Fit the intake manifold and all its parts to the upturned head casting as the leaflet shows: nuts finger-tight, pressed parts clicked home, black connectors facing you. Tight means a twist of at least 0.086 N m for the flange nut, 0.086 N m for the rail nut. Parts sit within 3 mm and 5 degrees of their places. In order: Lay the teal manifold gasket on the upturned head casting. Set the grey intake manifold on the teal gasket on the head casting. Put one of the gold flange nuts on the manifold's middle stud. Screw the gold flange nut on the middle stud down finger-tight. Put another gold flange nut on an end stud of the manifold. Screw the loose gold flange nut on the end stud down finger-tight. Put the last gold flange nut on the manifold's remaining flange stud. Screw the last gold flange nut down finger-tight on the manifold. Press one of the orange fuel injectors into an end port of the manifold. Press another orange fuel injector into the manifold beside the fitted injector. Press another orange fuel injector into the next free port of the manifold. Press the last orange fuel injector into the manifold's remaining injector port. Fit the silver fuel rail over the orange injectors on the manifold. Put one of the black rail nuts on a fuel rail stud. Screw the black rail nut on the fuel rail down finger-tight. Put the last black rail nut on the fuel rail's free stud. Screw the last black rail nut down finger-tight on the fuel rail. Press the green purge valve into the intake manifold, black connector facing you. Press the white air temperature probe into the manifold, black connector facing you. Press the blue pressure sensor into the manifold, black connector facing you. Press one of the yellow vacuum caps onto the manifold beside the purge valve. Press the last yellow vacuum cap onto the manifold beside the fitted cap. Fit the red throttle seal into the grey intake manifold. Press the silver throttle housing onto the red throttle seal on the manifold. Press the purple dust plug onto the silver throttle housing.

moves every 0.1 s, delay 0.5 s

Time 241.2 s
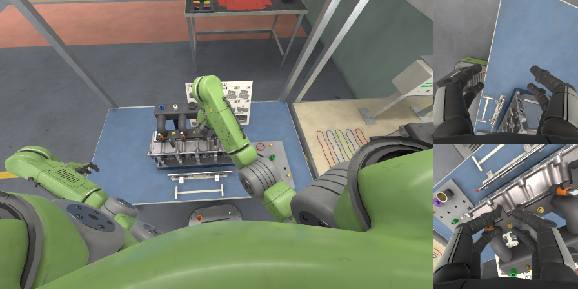C564 R492651340500600501410500543020t518482647i518518646m482518647r482482647e530613279 L360672290500600500468500595084t518550646i518450647m482450647r482550647e426624252

hold
hold
R502499498500499500500t500499500
R500501497500495499500t500494500i500506501m500506500r500494500
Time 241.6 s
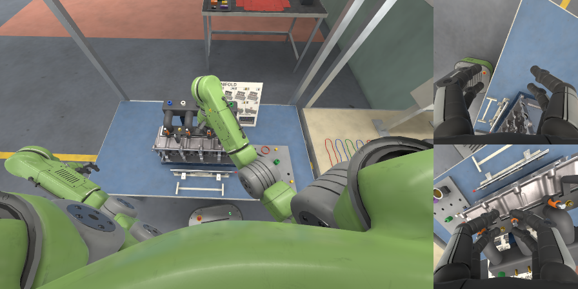C564 R492651340500600501410500543020t518482647i518518646m482518647r482482647e530613278 L360672289500600500468500595084t518550646i518450647m482450647r482550647e425624251

R498503495499490499500e499494498 Le499501501
R495506492499482497500i500505500e498492496 Le499502501
R493509489499474496500
R491512486499468495500
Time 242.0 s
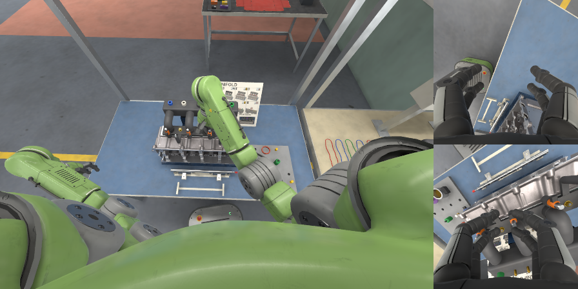C564 R492651340501600501410500543020t518482647i518518646m482518647r482482647e531613278 L361673289501600500468500595084t518550646i518450647m482450647r482550647e427624251

R491513485500464494500
R491514484501463494500
R491515484501464494500
R491515484502464494500
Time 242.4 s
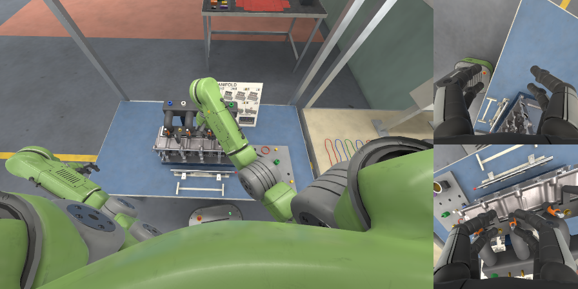C564 R491653338503600500404503529031t518477647i518523647m482523647r482477647e530612277 L361673289501600500467500595084t518550646i518450647m482450647r482550647e426625251

R491516484503464494500
R491517484504464495500
R491517484504464496500
R491517484505464497500
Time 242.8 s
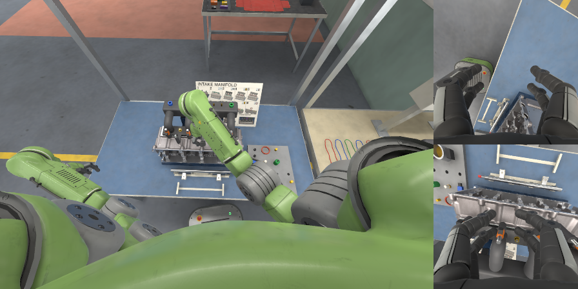C564 R487659333511599503403511480032t518476647i518524646m482524647r482476647e529612273 L361674289500600500468500595084t518550646i518450647m482450647r482550647e426625251

R492518484505464497500
R493523485505467498500
R494529487505472499500
R496541490504480500500
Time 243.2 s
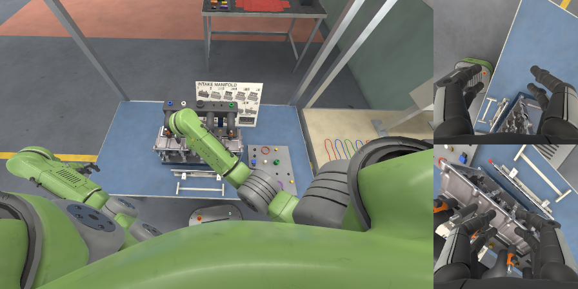C564 R483666327515598514428521434032t518476647i518524646m482524647r482476647e530615267 L361674289501600500468500595084t518550646i518450647m482450647r482550647e426625251

R498552494503487500500
R499561496502492500500
R500565497501495501500
R500562498500497502500
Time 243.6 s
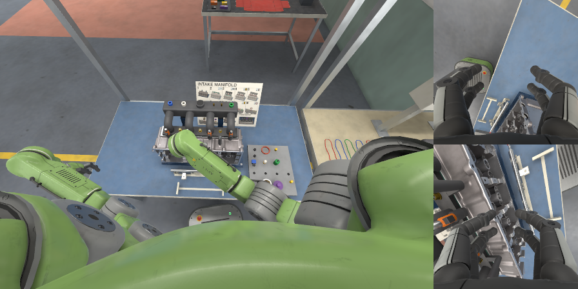C564 R478674321509596527470529409032t518476647i518524646m482524647r482476647e536620260 L361673289501600500468500595084t518550646i518450647m482450647r482550647e426625251

R501555498501497502500
R501540498501498501500
R502525498500499501500
R501512500
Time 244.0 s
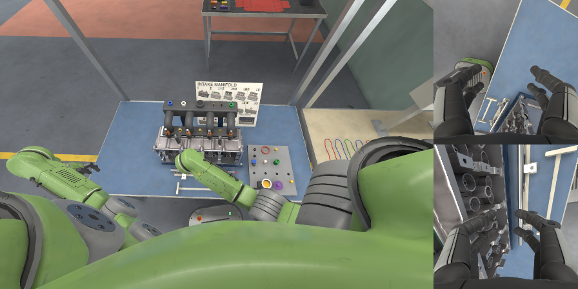C564 R476695318504594533492533406032t518476647i518524646m482524647r482476647e539627257 L361674289500600500468500595084t518550646i518450647m482450647r482550647e426625251

hold
hold
R501500499
hold
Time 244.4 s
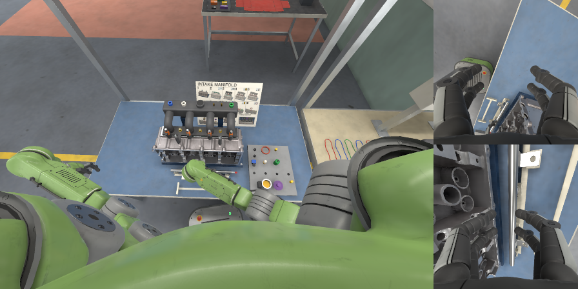C564 R476718318502594534497534406032t518476647i518524646m482524647r482476647e537634258 L361674289500600500468500595084t518550646i518450647m482450647r482550647e426625251

hold
hold
hold
hold
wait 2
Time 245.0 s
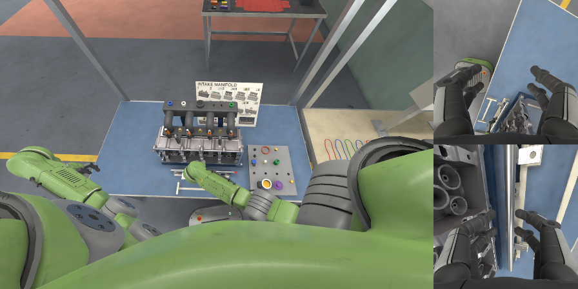C564 R476721318501594534497534406032t518476647i518524646m482524647r482476647e537634258 L361674289500600500468500595084t518550646i518450647m482450647r482550647e426625251

R501502499
R500505498501500500500
R500510498
R500512498
R500511499
R501508499
R501504499
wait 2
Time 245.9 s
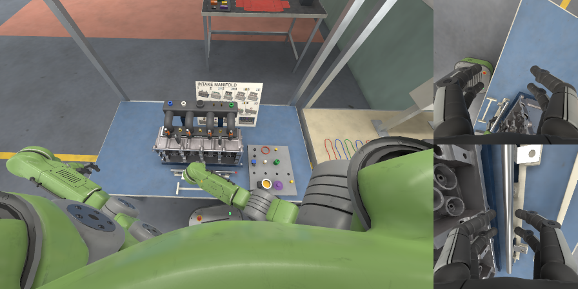C564 R476723317502594534497534406032t518476647i518524646m482524647r482476647e536635259 L361673289500600500468500595084t518550646i518450647m482450647r482550647e426625251

Rt500503500i500498500m500497500r500503500
Rt500506500i500495500m500495500r500505500
R501500500m500495500r500505500
Rt500506500i500495500m500495500r500505500
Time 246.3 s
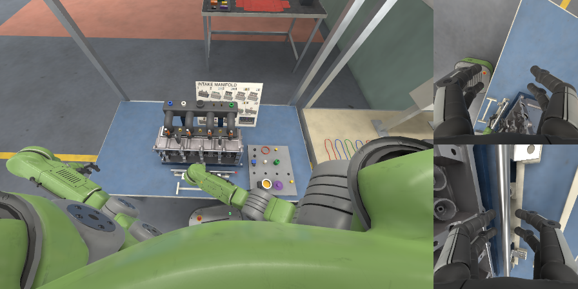C564 R476727317502594534497534406032t518476647i518524646m482524647r482476647e535636259 L361674289500600500468500595084t518550646i518450647m482450647r482550647e426625251

Rt500506500i500495500m500495500r500505500
Rt500501500i500496500m500495500r500505500
Ri500495500m500495500r500505500
Ri500495500m500500499r500501500
Rt500513495i500486495m500485494r500515494
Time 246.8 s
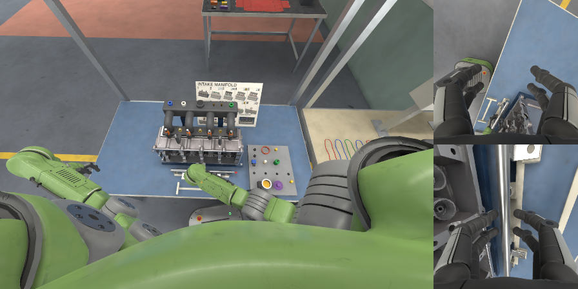C564 R476727317501594534497534406023t518481647i518520646m482520647r482480647e535636259 L361674289501600500468500595084t518550646i518450647m482450647r482550647e426625251

Rt500524489i500473486m500471485r500530484
Rt500531483i500463476m500461476r500541474
Ri500463476r500539475
hold
hold
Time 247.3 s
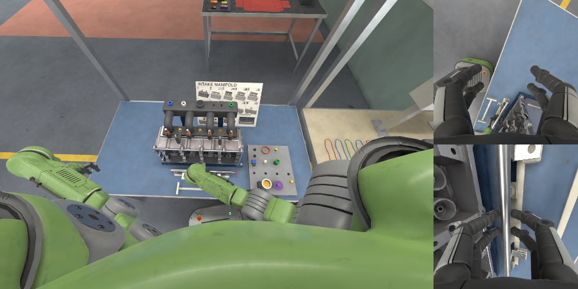C564 R476727317501594534497534406017t518483647i518515647m482516647r482483647e535636259 L361674289500600500468500595084t518550646i518450647m482450647r482550647e426625251

R501495499
R501489499
R500478501
R500469501
R500459502
R500452502
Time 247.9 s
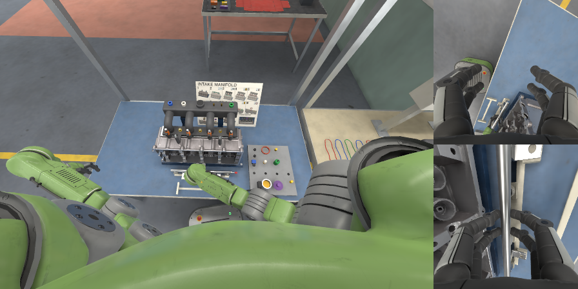C564 R476727317501594534497534406012t518486646i518514646m482514646r482486646e535636259 L361674289500600500468500595084t518550646i518450647m482450647r482550647e426625251

R500449503
R500449503500500500500
R501449504
R501449505
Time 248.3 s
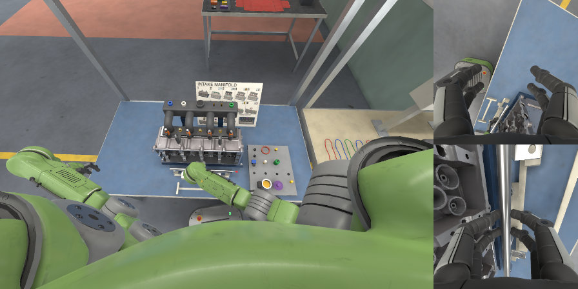C564 R476720317501594534497534406012t518486646i518514646m482514646r482486646e537634258 L361674289501600500468500595084t518550646i518450647m482450647r482550647e426625251

R501449507
R500449509
R501450512
R501450514
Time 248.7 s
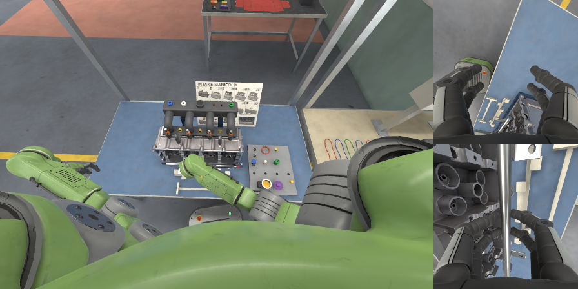C564 R476700319501594534497534406012t518486646i518514646m482514646r482486646e540630256 L361674289501600500468500595084t518550646i518450647m482450647r482550647e426625251

R501451515
R501452517
R502456521
R501462525
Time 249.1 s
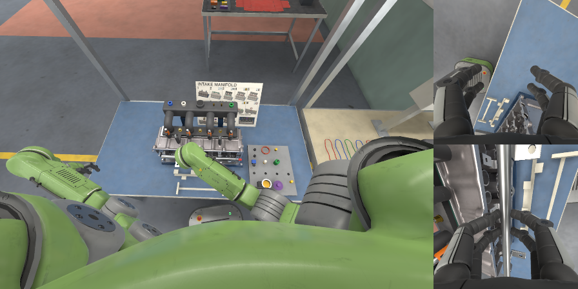C564 R476679321501594534497534406012t518486646i518514646m482514646r482486646e540625257 L361674289501600500468500595084t518550646i518450647m482450647r482550647e426625251

R502475531
R502487534
R502497530
R502501523501500501500t500528485i500462475r500538476
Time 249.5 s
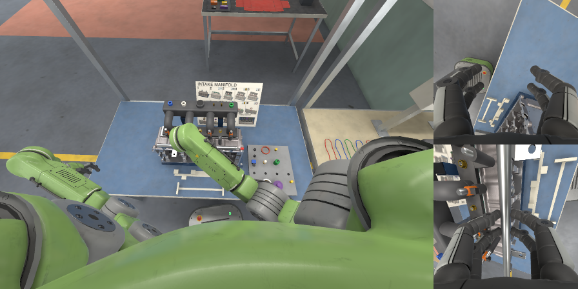C564 R476659328501594534497534406012t518486646i518514646m482514646r482486646e535618261 L361674289501600500468500595084t518550646i518450647m482450647r482550647e426625251

R502502514
R502501507
hold
R501499500
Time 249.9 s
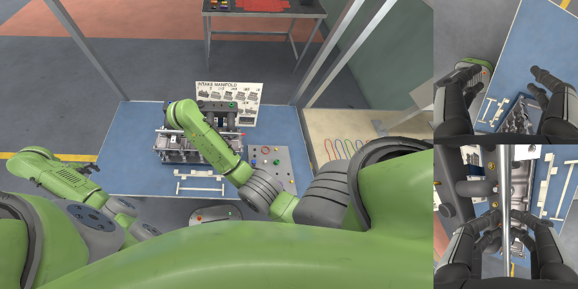C564 R476649342501594534497534406012t518486646i518514646m482514646r482486646e528613270 L361674289500600500468500595084t518550646i518450647m482450647r482550647e426625251

R501499499
R501499499
hold
hold
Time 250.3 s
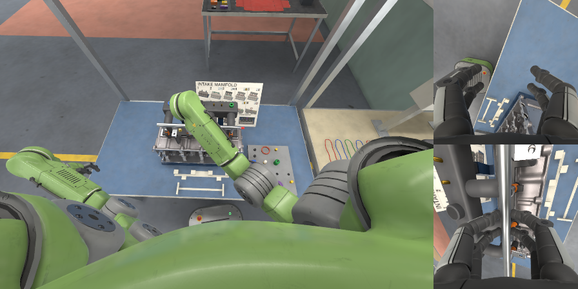C564 R477650348501594534497534406012t518486646i518514646m482514646r482486646e527613272 L361674289500600500468500595084t518550646i518450647m482450647r482550647e426625250

hold
hold
hold
R502498498
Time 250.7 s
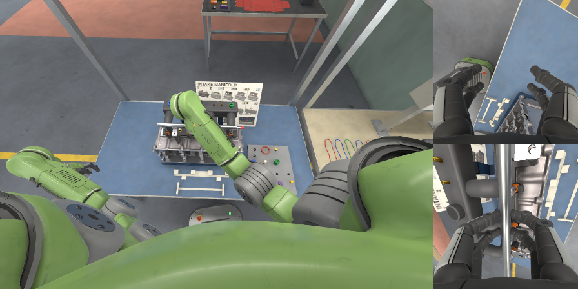C564 R477650348500594534497534406012t518486646i518514646m482514646r482486646e527613273 L361674289501600500468500595084t518550646i518450647m482450647r482550647e426625251

hold
hold
hold
R501498499
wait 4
R501499499499500500500
hold
R501500499498500499500
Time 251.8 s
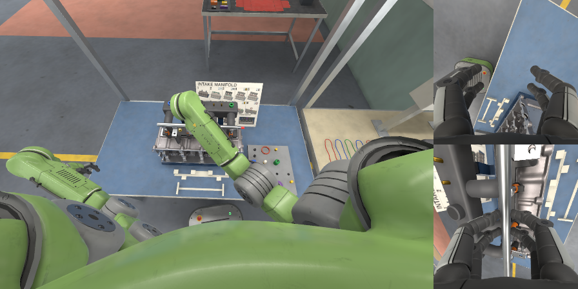C564 R477650348500594535497535406012t518486646i518514646m482514646r482486646e527613272 L361674289501600500468500595084t518550646i518450647m482450647r482550647e426625251

R501502500497499499500
R502505500
R502507499499500500500
R501506499
R501504499
hold
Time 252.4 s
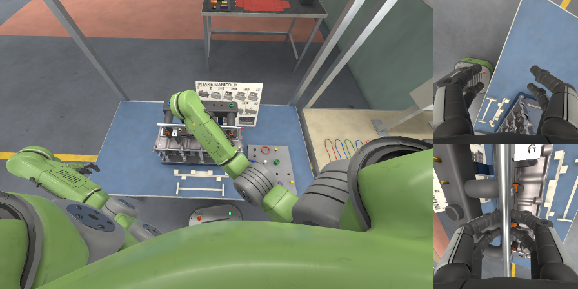C564 R477651348501595533497533406012t518486646i518514646m482514646r482486646e527613273 L361674289500600500468500595084t518550646i518450647m482450647r482550647e426625251

hold
hold
R501501498
R501504498
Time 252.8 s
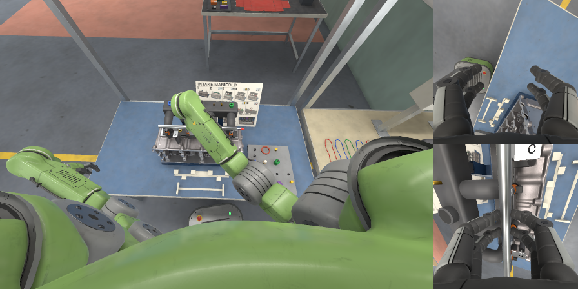C564 R477654348501595530497530405012t518486646i518514646m482514646r482486646e527613274 L361674289500600500468500595084t518550646i518450647m482450647r482550647e426625251

R501506499
R501507499t500521490i500469482m500470484r500530484
Rt500507497i500489495m500489496r500511496
Rt500499500i500501500m500501500r500500501
R502503499t500499500i500501500r500499500
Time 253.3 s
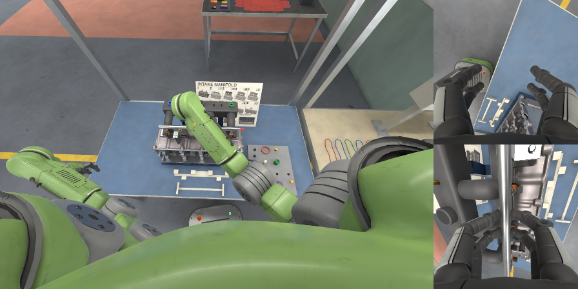C564 R477655348501595531497531405012t518486646i518514646m482514646r482486646e527614274 L361674289501600500468500595084t518550646i518450647m482450647r482550647e426625251

Rt500499500i500502500m500502500
Rt500499500i500502500m500502500r500499499
Rt500496499i500505500m500505500r500496499
Rt500495499i500505500m500505500r500495499
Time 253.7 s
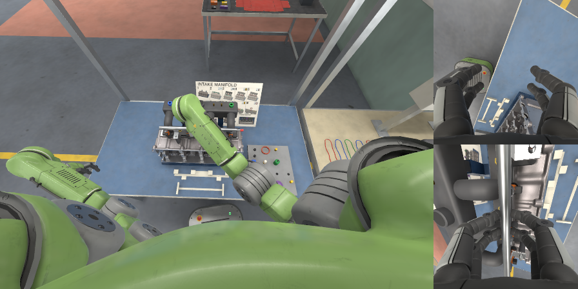C564 R477657348501595531497531405013t518485646i518514646m482514646r482485646e527615274 L361674289500600500468500595084t518550646i518450647m482450647r482550647e426625251

Rt500496500r500496500
hold
R501499499r500499501
hold
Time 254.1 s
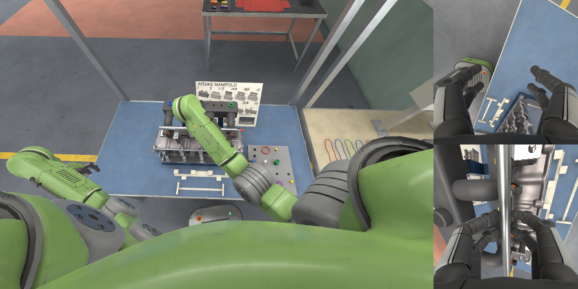C564 R477658348501595531497531405019t518482647i518517646m482517646r482483646e527615273 L361674289501600500468500595084t518550646i518450647m482450647r482550647e426625251

hold
R501493499
R502486499
R502476499
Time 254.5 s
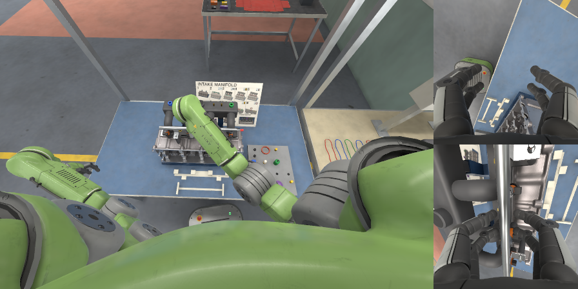C564 R477658348501595531497531405028t518478646i518522646m482521646r482478646e527615274 L361674289500600500468500595084t518550646i518450647m482450647r482550647e426625251

R505470500499499500500t500502500i500498500m500498500r500503500
R516470501498496500500t500504500i500496500m500496500r500505500
R529477503497493500500t500504500r500505500e510495501
R546489505496490500500t500504500i500496500m500496500r500505500e518504499
R559499507494487500500t500504500i500496500m500496500r500504500e522508499 Le500498500
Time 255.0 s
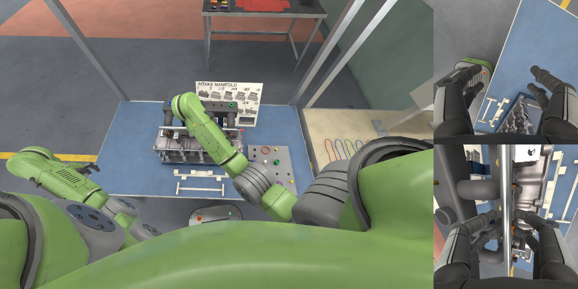C564 R477654348501595531497531405028t518478646i518522646m482521646r482478647e527614274 L361674289501600500468500595084t518550646i518450647m482450647r482550647e426625251

R567504508493485500500t500503499i500496499m500496499r500505498e523507500
R569507508493484499500t500512495i500483493m500483493r500518492e521503501
R570509508493484499500t500501500i500498500m500498500r500502500e519501504
R568510508493484498500t500507498i500489496m500489496r500511496e517498508
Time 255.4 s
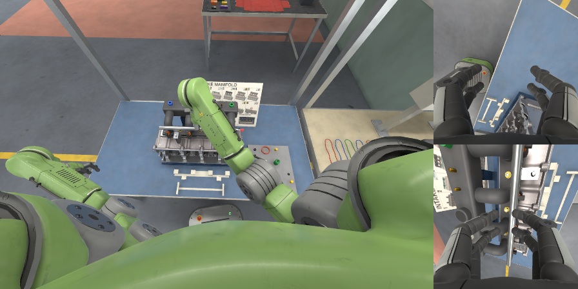C564 R485642349499596528504528404021t518482646i518518646m482518646r482482647e529609275 L361673289501600500468500595084t518550646i518450647m482450647r482550647e426625251

R562518508494486498500t500495503i500507504m500506504r500492504e515497508 Le500500500
R556526507495487498500m500506503r500493503
R546540505496489497500
R537552503497491497500
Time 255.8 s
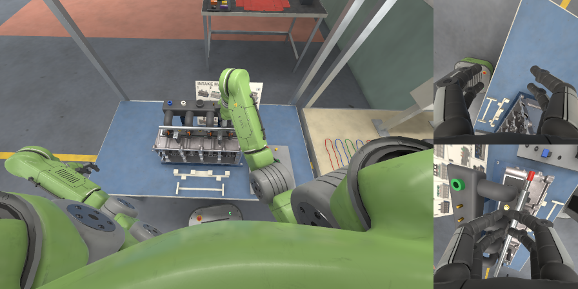C564 R512644353494598518526519405001t518490644i518508643m482508643r482494643e538612274 L360673289501600500468500595084t518550646i518450647m482450647r482550647e426624251

R530559503498493498500m500501500
R527563503498494498500
R526564503498495498500
R525564502499495499500
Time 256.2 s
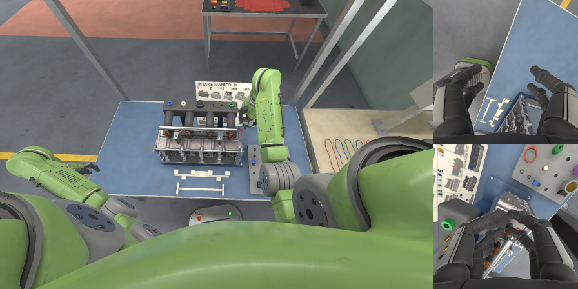C564 R537654356493599508545510411009t518487646i518512646m482512646r482488646e545612276 L361674289501600500468500595084t518550646i518450647m482450647r482550647e426625251

R525564502500494499500
R525564502500494498500
R524560502499495498500
R521554502499495498500
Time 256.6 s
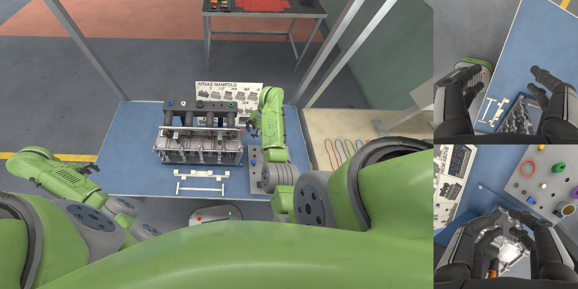C564 R549679357494600502554505416012t518486647i518514647m482514647r482486647e548620279 L361673289500600500468500595084t518550646i518450647m482450647r482550647e426625251

R515539502
R509525501501498499500
R504512500
R502504499
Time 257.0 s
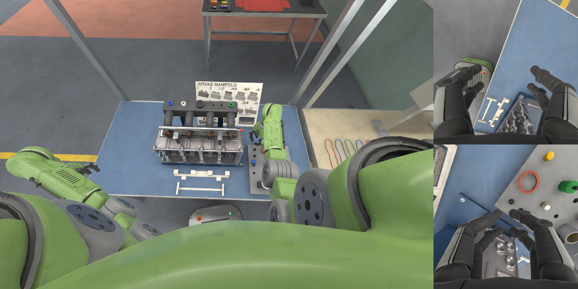C564 R560706358496600498561501421012t518486647i518514647m482514647r482486647e551626284 L360673289500600500468500595084t518550646i518450647m482450647r482550647e426625251

hold
hold
R500500500
hold
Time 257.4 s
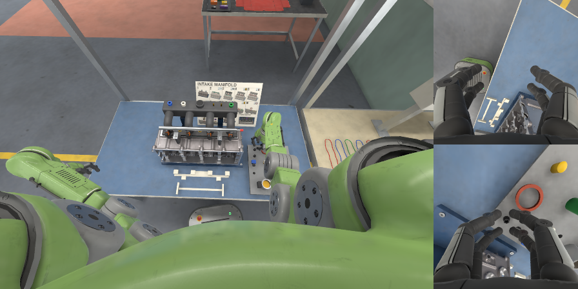C564 R565721359497600496564499424012t518486647i518514647m482514647r482486647e554628290 L360673289500600500468500595084t518550646i518450647m482450647r482550647e426625250

hold
hold
hold
hold
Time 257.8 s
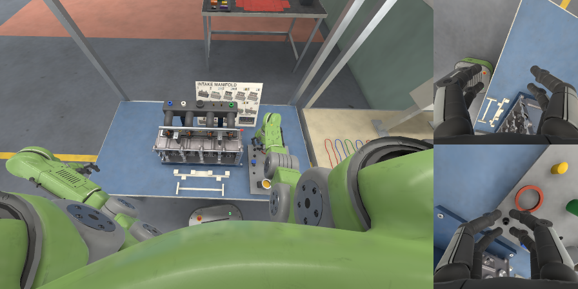C564 R565721359497600497564500423012t518486647i518514647m482514647r482486647e554628291 L360673289500600500468500595084t518550646i518450647m482450647r482550647e426625251

hold
R500502499500499500500
R500505498500498500500
R500509498
R500511499501499500500
R500511499501499500500
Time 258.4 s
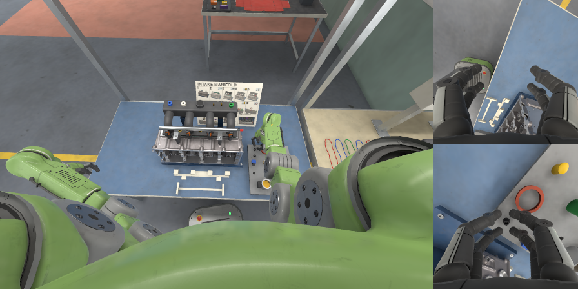C564 R565721359497600497564500423012t518486647i518514647m482514647r482486647e554628291 L360673289500600500468500595084t518550646i518450647m482450647r482550647e426625251

R501508499
hold
R500501499
hold
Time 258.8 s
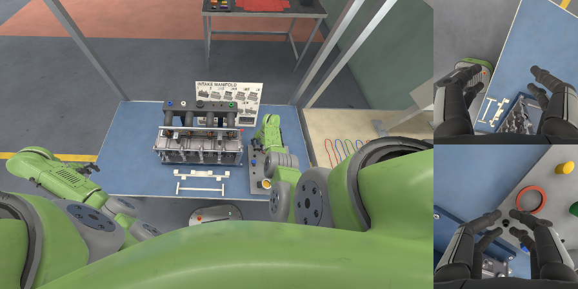C564 R565724359497600497566500425012t518486647i518514647m482514647r482486647e554629292 L360673289500600500468500595084t518550646i518450647m482450647r482550647e426625251

Rt500503500i500497500m500497500r500503500
Rt500505500i500494500m500495500r500506500
Rt500505500m500495500
Rt500505500i500494500m500495500r500506500
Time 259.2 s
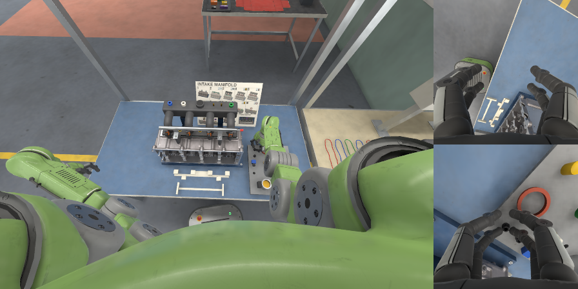C564 R565727359497600498566500425012t518486647i518514647m482514647r482486647e554629293 L360673289500600500468500595084t518550646i518450647m482450647r482550647e426625251

Rt500505500i500495500m500500499r500500499
Rt500501499i500497498m500496498r500504498
Rt500505497i500491496m500490496r500511496
Rt500504498i500493497m500492498r500509497
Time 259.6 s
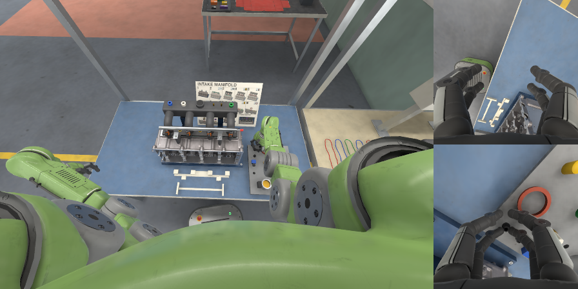C564 R565727359497600498566500425005t518489647i518510647m482511647r482489647e554629293 L361673289500600500468500595084t518550646i518450647m482450647r482550647e426625251

Ri500495498r500507498
R501500498
R500495498
R499488499500501500500
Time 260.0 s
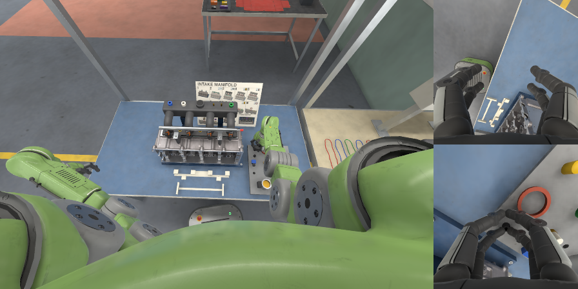C564 R565727359497600498566500425000t518493647i518506647m482509646r482491646e554629293 L361673289500600500468500595084t518550646i518450647m482450647r482550647e426625251

R496474500500503500500
R491462498500505500500
R485451496500508500500t500503499
R481444495500511500500
R479440496499513500500
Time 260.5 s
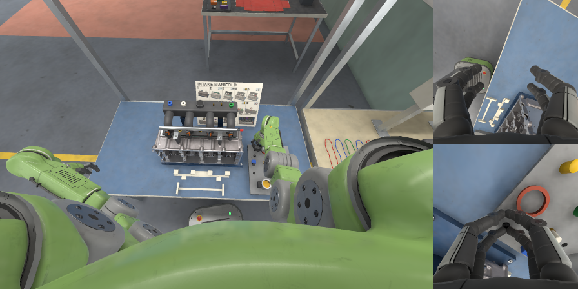C564 R565726358497600498566500425000t518493646i518506646m482508647r482493647e554629292 L360673289500600500468500595084t518550646i518450647m482450647r482550647e426624251

R478439496499513500500i500496498
R477439496499513500500
R477439495499513501500t500502498
R477439495499513501500
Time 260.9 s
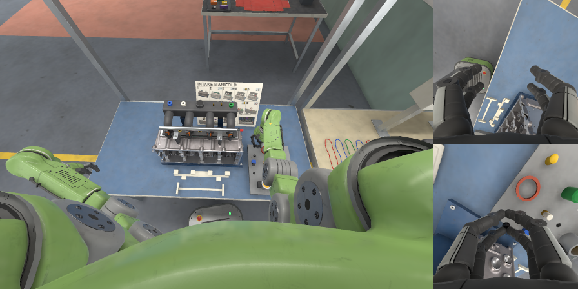C564 R560709358497600499559501419000t518493646i518506646m482508647r482493647e552628285 L360673289500600500468500595084t518550646i518450647m482450647r482550647e426624251

R477439495498514501500
R476441495498514501500
R472444495499516500500
R465455493499520500500t500503499
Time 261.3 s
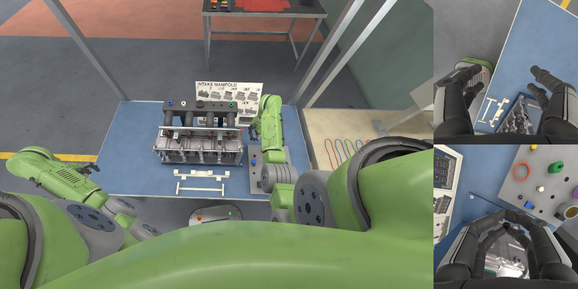C564 R551684356498600500543501410000t518493646i518506646m482508647r482493647e549624279 L361673289500600500468500595084t518550646i518450647m482450647r482550647e426625251

R457466492499525501500
R448481489499530501500e485492501 Le500501500
R441491488499534500500
R438497487499536500500e480504503
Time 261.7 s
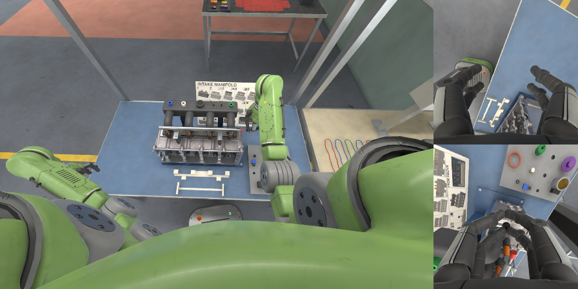C564 R541659354497600500524501403000t518493646i518506646m482508647r482493647e546616279 L361673289500600500468500595084t518550646i518450647m482450647r482550647e426625251

R437499488500536501500e480502504
R437500487500537501500e478497504
R437499487500537501500e476493505
R438499487500537502500t500502499e474495507
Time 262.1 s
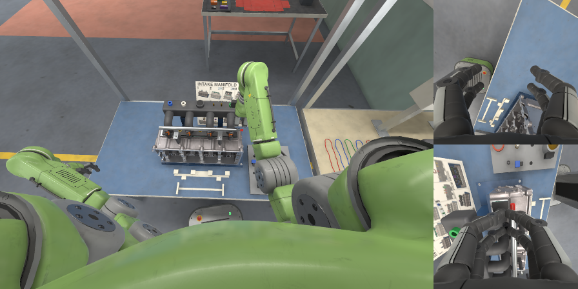C564 R522647351497600501486501401000t518493646i518506646m482508647r482493647e541610279 L361673289500600500467500595084t518550646i518450647m482450647r482550647e426625251

R438499487500536502500e471496508
R438501487500536501500e467499509 Le499500500
R439502488501536501500
R444505489501533501500
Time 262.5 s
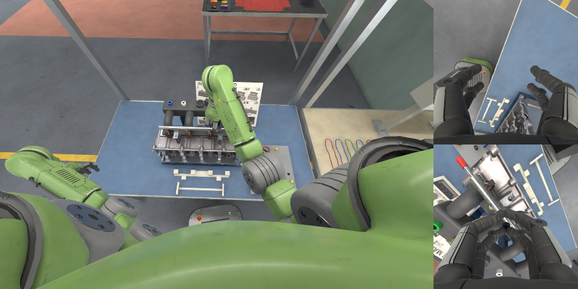C564 R495646346499600502437501422000t518493646i518506646m482508647r482493647e533610280 L361673289500600500468500595084t518550646i518450647m482450647r482550647e426625251

R452506490501528502500
R467506493501520502500
R481504496500512502500
R492502497500506501500
